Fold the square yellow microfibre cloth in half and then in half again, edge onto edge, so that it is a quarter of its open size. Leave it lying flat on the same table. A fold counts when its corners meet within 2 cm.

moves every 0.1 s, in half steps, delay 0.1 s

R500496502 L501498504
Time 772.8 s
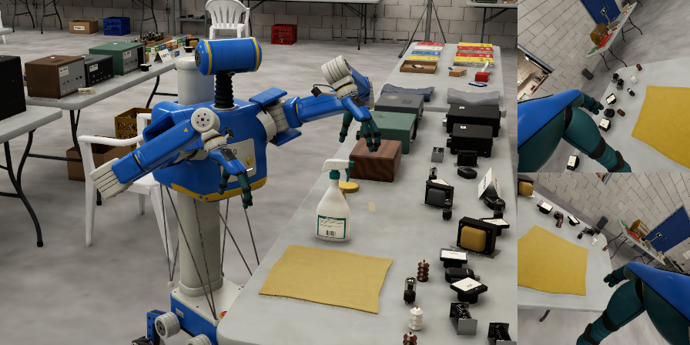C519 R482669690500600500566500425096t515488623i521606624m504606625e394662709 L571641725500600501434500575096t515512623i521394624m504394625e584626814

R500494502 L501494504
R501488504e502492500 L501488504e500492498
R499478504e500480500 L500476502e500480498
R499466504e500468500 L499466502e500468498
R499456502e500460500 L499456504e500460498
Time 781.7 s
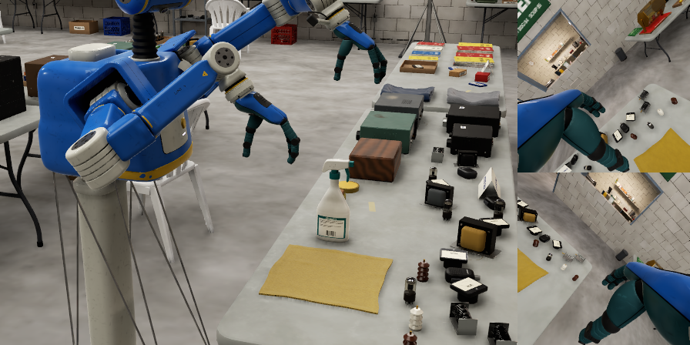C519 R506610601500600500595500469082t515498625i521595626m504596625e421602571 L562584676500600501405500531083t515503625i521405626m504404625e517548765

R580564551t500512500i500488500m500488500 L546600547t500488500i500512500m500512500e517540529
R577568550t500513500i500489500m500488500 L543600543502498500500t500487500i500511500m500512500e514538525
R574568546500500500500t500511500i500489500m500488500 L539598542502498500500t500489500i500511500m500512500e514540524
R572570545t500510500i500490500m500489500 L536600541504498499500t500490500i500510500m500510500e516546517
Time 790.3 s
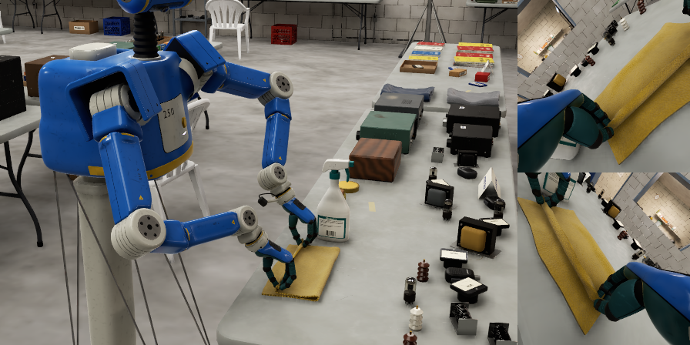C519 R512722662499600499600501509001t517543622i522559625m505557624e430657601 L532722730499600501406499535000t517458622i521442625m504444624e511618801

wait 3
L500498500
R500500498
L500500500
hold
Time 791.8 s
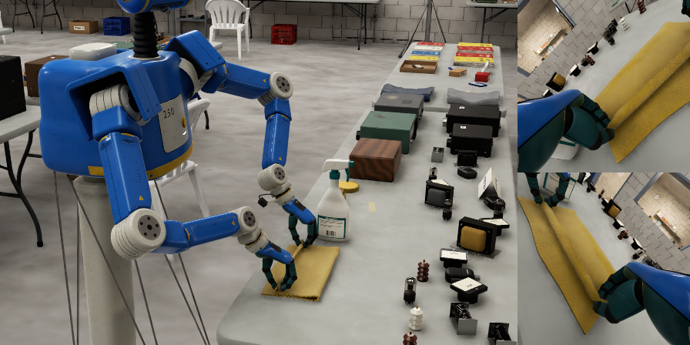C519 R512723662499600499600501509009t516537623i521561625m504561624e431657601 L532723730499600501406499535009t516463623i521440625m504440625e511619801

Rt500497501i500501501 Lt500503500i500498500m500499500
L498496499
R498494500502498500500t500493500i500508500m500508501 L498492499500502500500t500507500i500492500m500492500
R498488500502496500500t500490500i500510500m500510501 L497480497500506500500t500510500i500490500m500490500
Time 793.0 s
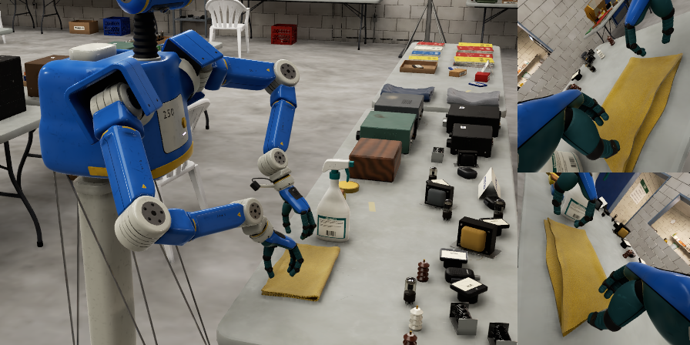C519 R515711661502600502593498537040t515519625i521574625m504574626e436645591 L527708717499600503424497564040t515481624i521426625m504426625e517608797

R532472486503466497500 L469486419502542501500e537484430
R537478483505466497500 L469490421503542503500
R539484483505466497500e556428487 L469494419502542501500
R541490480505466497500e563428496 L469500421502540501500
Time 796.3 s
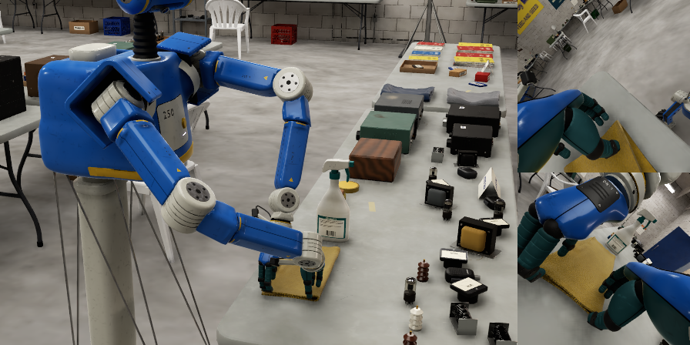C519 R535721654504599515529485594040t515519625i521574625m504574626e460639601 L506720662504599512530487595040t515481624i521426625m504426625e523600721

R498522511 L499522506
R499516504 L497516503
Rm501501499 L499512504
R499508502t500502499m501499499 L499508506t500498500
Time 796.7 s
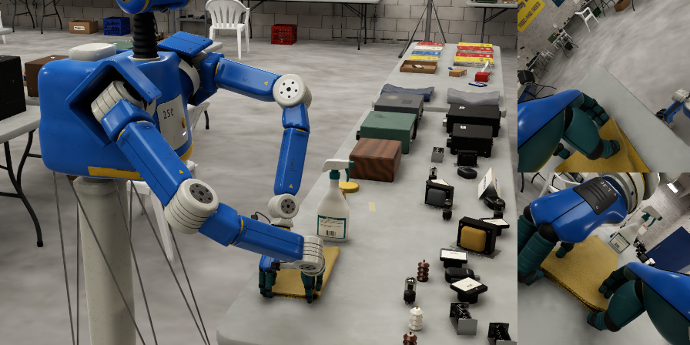C519 R535724655504599514529486595040t515519625i521574625m504574626e461641604 L506725663504599512528488595040t515481624i521427625m504426625e522604722

R499506506t501507499i500497500m500497499 L502506510t501490499i500503500m500502500
R502504508t501512498i500494499m500495499 L503504512t501483497i500508499m500505499
R501504512t501518497i500490498m500494499 L503504514t502480495i500512498m500506498
R501502512t501517496i500490498m500494499 L502502516t502484496i500511498m500506499
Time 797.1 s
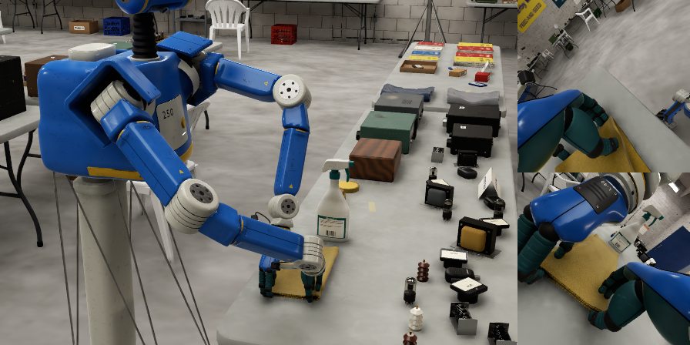C519 R535724656504599513528486595032t515524623i521572625m504571624e461641604 L506725663503599511528488595030t515474623i521429624m504429625e523605723

R501498512502500500500t501513496i500491498m500494499 L501500514i500508499m500505500
R500498510t501509498i500493499m500495500 L501500512t501493499m500505500
R500500510m500496500 L501500512t501494499i500506499m500505500
R502502510t500505499i500495499m500496500 L501502512t501493498i500507498m500505499
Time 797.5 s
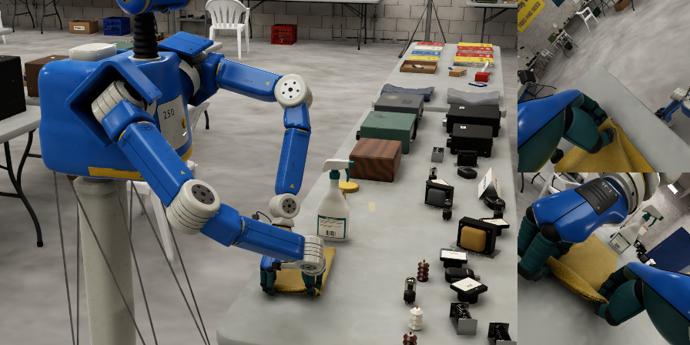C519 R535725658504599514528485595007t517540620i521562623m504564623e461642605 L507725665503599512528487595009t516461621i521438623m504435624e523605725

R503502512t500506499i499494499m500496500 L501502514t501492498i500508498m500505499
R503500512t500507498 L501502512i500508498m500505499
Rt500508498i500494499m500497500
R501502504t500509497i500493498m500497500 Lt501491497i499509497
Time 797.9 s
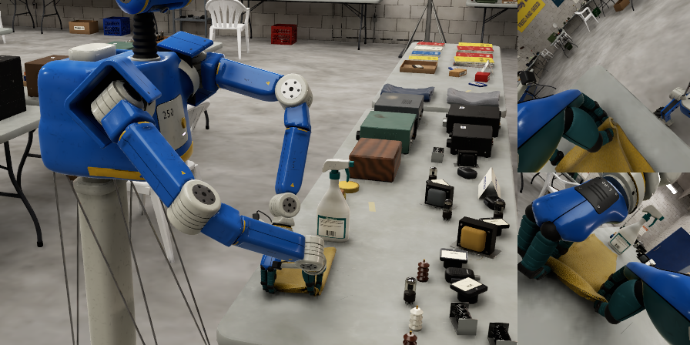C519 R536725659504599515528485595003t517541621i520560623m504559623e462642606 L508725667504599512528487595007t516460621i521439624m504438624e524605726

Rm500497500 L499504506i499510497m500505498
R499504502t500510497i500492498m500496500
Rm500496499 Lt501490497
Rt500511496
Ri499491497m500495499 Lm501505498
Rt500512496
Li500510497
R500504500
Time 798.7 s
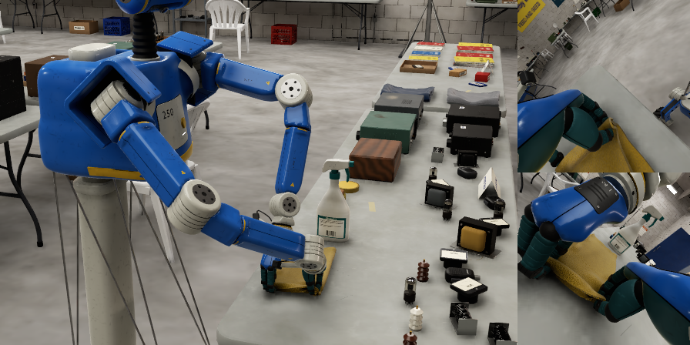C519 R536725660504599515528485595001t517541622i521558624m504557624e462642607 L508725667504599512528487595006t515460622i521439624m505439624e524605726

Rt501513495i500490497m500495498
hold
R501490504498500500500 L500490508500500498500
R500472508 L501472512497500497500
R505446519496498501500m501495498 L505446521495500495500t501489496m500506498
R507424531494498501500 L505426532492498494500i500510497
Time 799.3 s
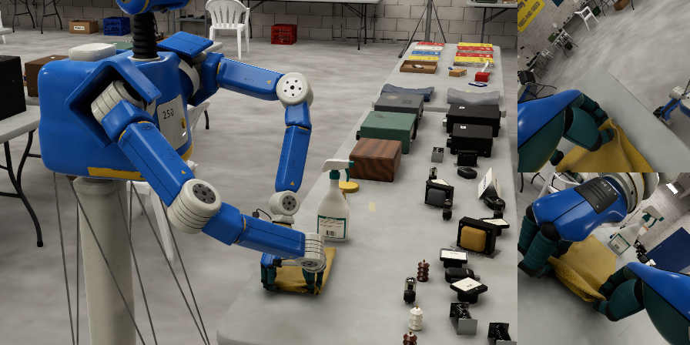C519 R536723660504599514528485595001t517541623i521558625m504556624e462641605 L508723668505599512528488595006t516461622i521440624m505439624e525604729

R512408551494498501500e534442486 L507412550491498490500
R511408565492498502500 L509410566491498490500
R518416586492496502500 L516418585489498488500t501488496i499511496
R523432599492496502500 L521434598489498488500
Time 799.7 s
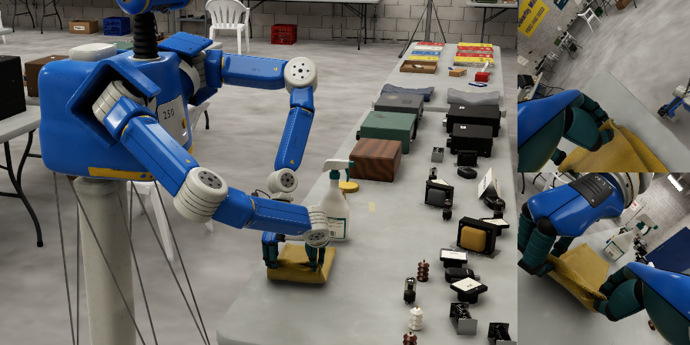C519 R538708668503599511527489596001t517541623i521558624m505556624e467631602 L510709675510599507526491596006t516461622i522440625m505440624e530595745

R526456611495496503500 L523460610489498488500m500506498
R527480615492498502500t500514494e560484583 L524482613491498488500
R525508615492498502500e556498600 L523510616491498488500t502487495
R526528611492496500500e547510614 L522530612491498488500
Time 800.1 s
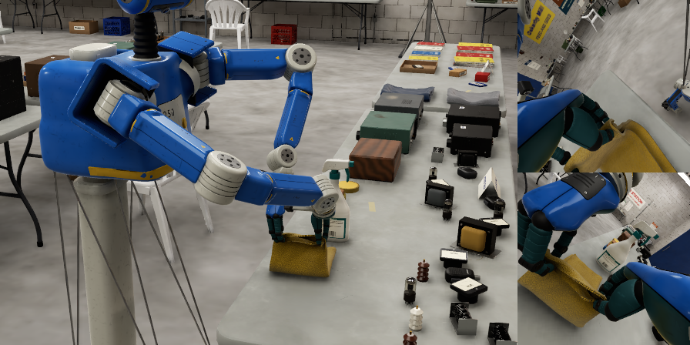C519 R543699687501600506525494597001t517541623i521558624m505556624e478626613 L515700694518598500524496597006t515461622i521440625m504440625e528591772

R524550601494496501500e531528624 L520550602489498488500
R522564594494498501500 L519566592489498488500
R515570574496498501500i499490496 L514570577492498492500i499511496
R511564555 L510566559497500495500
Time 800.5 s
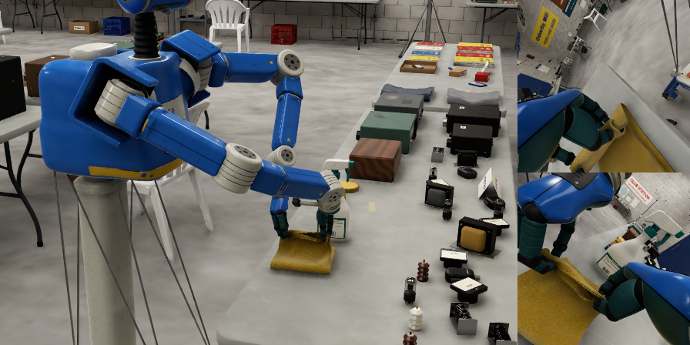C519 R548708707499600501523499597000t517541623i521558624m505556624e485629636 L519708714526596493523501597006t515461622i521440625m504440625e518601797

R505550532498500499500 L506548536
R504534518 L502534518500500498500
R499518506 L499518506
hold
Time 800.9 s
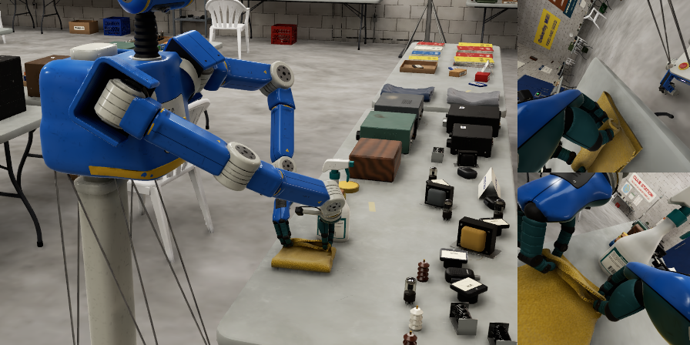C519 R550719716499600499522501598000t517541623i521557624m505556624e484635655 L521719723528596492523502597006t515461622i521440625m504440625e512610804

R498498499
hold
hold
hold
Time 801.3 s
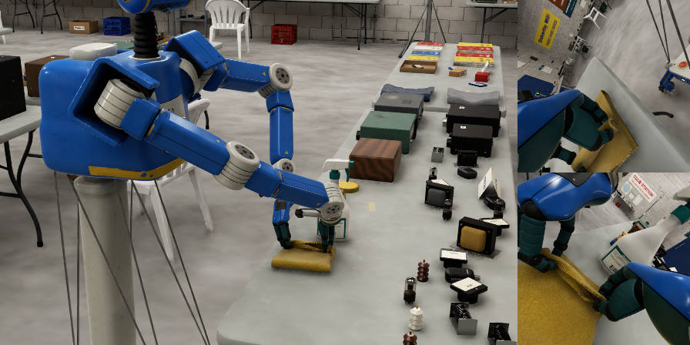C519 R550720716499600499522501597000t517541623i521557624m505556624e483635657 L521720723528596492523502597006t515461622i521440625m504440625e511612805

hold
hold
R495494497 L499496496
hold
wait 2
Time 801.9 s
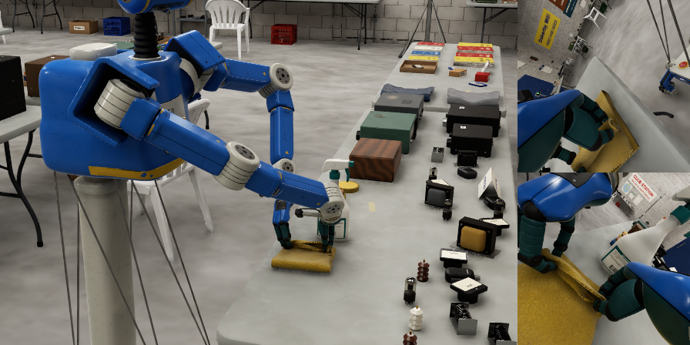C519 R550720716499600499522501597000t517541623i521557624m505556624e484635656 L522720723528596492522502597006t515461622i521440625m504440625e511612804

Rt500513495i499491497 L498498499t502488496
Rt499506498i500495499m499500500 Lt501494498i500506498m500502499
Rt498495501i500502500m499505501 Lt500504501i501500500m500498500
Rt498489502i500506501m500508502 Lt500509502i500496501m500496501
Rt498488502i500507501m500508501 Lt500509502m500496501
Rt499490501m500504500 Lt500507501i500496500
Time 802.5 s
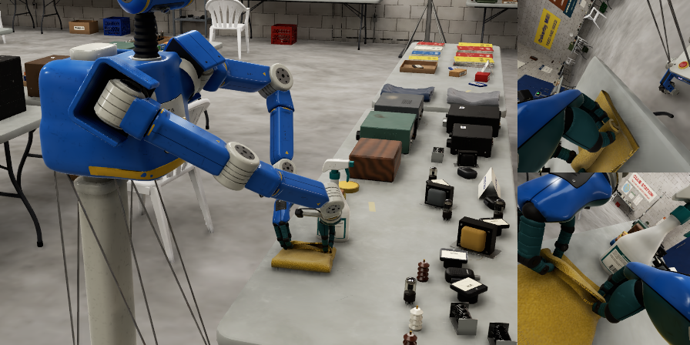C519 R550720716499600499522501597012t516535624i521561625m504562625e484635656 L521720723528596492522502597014t515467624i521438625m504438625e511612804

Rt500496500i500502500 Lt500503500i500499500m500499500
Rt500500499 Lt500500499
R496490499t500494500i500507500m500507500 L498494500t500507500i500492500m500492500
R495474497t500482500i500519500m500515500 L498484500t500519500i500480500m500482500
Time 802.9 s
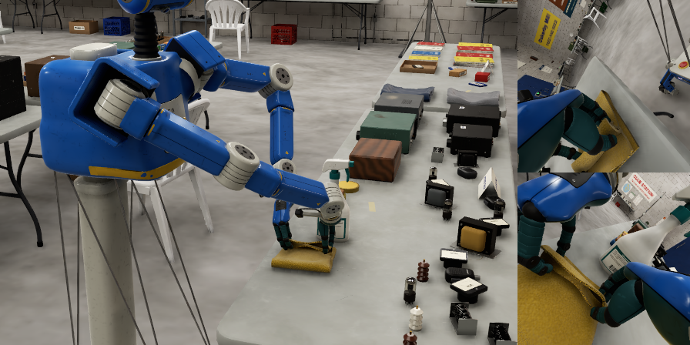C519 R550720716499600499522501597020t515529624i521565625m504564625e484635656 L521720723528596491522502597020t515471624i521436625m504436625e511612804

R495450489500502500500t500481500i500518500m500515500 L498470500i500481500m500485500
R491424471500508500500t500487500m500513500e519460403 L500452502m500488500
R485410452500514500500e517442381 L501440504t500505500
R475410430502518500500m500504500e510432368 L502432508
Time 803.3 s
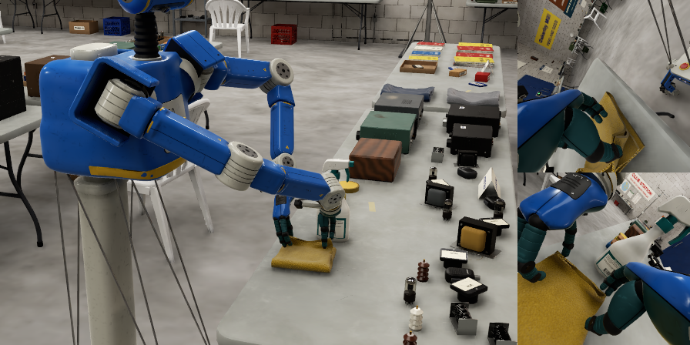C519 R550710713500600499525501597057t515510624i521583625m504582625e486632646 L522714724528596491522502597057t515489624i521416625m504418626e511608805

R468418417502520500500i500501500 L500432510
R466428407500522502500 L501432514
R468436405500522502500 L502434516
R467446401500522502500 L505434519
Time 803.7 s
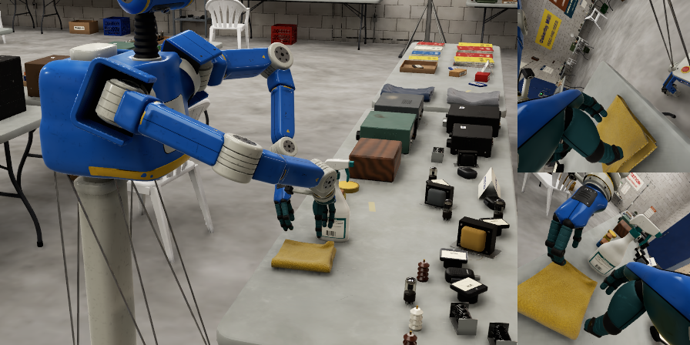C519 R545695697500600499538501592060t515509624i521584625m504584625e486618621 L522702726528595491522502597060t515491624i521416625m504416626e511595807

R466452397500520500500e455450404 L505436521
R465456393500522500500e451452411 L506436525
R467460395500522500500e446454418 L504440528
R470466408500522502500e450462434 L506448525
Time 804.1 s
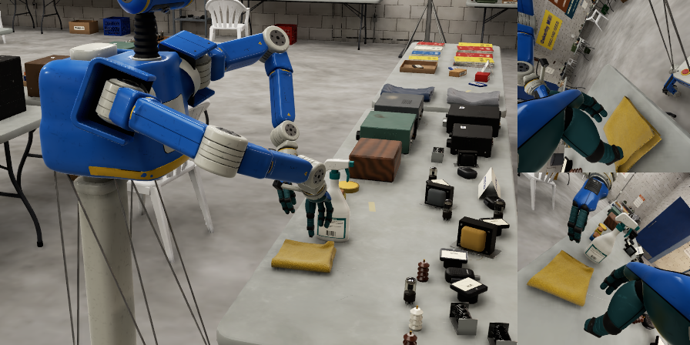C519 R539687678500600499551501586060t515509624i521584625m504584625e478608602 L524690731528595491522502597060t515491624i521416625m504416626e508583810

R475474426500522502500 L505460521
R482482449500522502500 L504472516
R490490465500520500500 L503482512
R494494485500512500500
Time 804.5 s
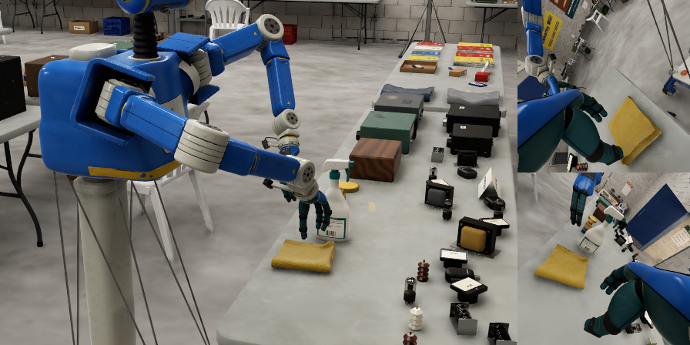C519 R535682665499600500563501577060t515509624i521584625m504584625e469602591 L525683734528595491522502597060t515491624i521416625m504416626e504574811

hold
hold
hold
hold
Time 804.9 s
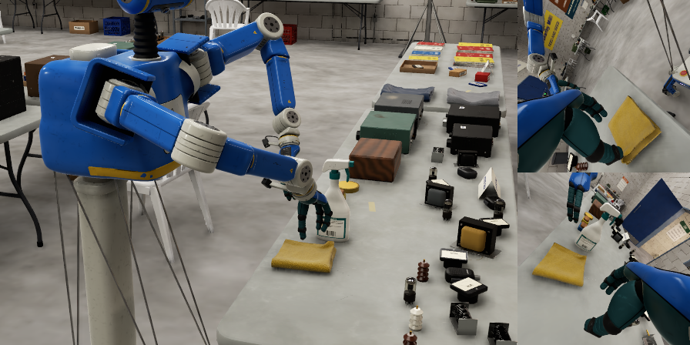C519 R534682663499600500566501575060t515509624i521584625m504584625e467601590 L525683735528596491522502597060t515491624i521416625m504416626e503573811

hold
R498498500
hold
hold
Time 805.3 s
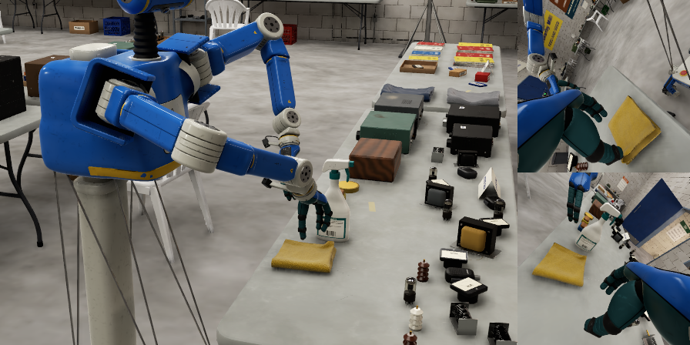C519 R534682663499600500566501575060t515509624i521584625m504584625e467601590 L525683735528596492522502597060t515491624i521416625m504416626e503573811

hold
hold
hold
hold
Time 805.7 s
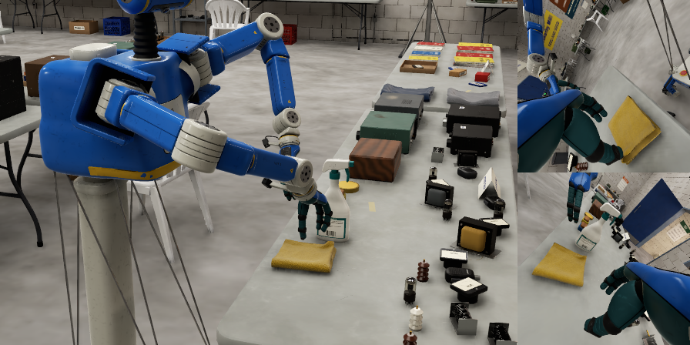C519 R534682663499600500566501575060t515509624i521584625m504584625e467601590 L525683735528596492522502597060t515491624i521416625m504416626e503573811

done
